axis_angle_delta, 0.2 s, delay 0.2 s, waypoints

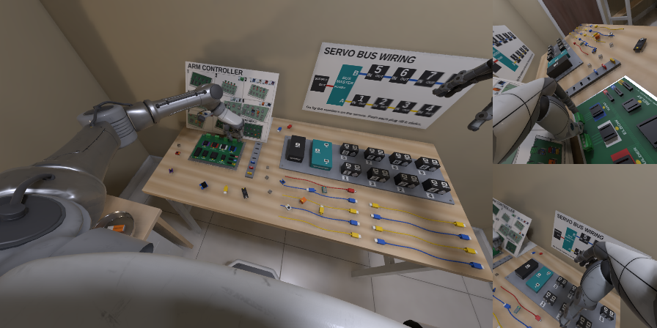R 584 -367 389, -5 29 -95, 99 17 0, 104, tips 9 -10 133, 25 112 135, 6 113 135, -11 113 131. L 673 212 36, -1 -2 -100, -4 100 -2, 9, tips 16 -33 134, 17 -67 135, 7 -49 68, -12 -46 60. Base. Head 14 54. Camera 126 17 649, 56 14 -82, 25 -97 0

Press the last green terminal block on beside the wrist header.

right position: 0.0 0.1 0.0; rotation: -0.88 -0.10 -0.46 0.5; middle: 0.0 0.0 0.0
left position: -0.6 0.5 2.2; rotation: -0.64 -0.76 -0.01 0.9; gripper: 1.2; thumb: 0.0 0.2 0.0; index: 0.0 -0.2 0.0; middle: 0.0 0.0 0.2; ring: 0.0 0.1 0.2
base: 0.0 0.0 0.0
head: 1.0 -0.8
